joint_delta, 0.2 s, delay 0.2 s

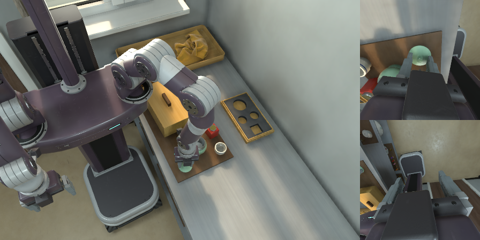R joints -4 -7 27 127 0 33 4, 305 -171 311, 0 0 -100, 0 -100 0, 94. L joints 24 45 44 104 0 -13 -45, 289 288 37, 0 0 -100, -37 -93 0, 38. Torso joints 807. Base. Camera 663 34 1107, -46 27 -85, 46 88 3

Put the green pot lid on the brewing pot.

L500500500500500500500466 B500500500
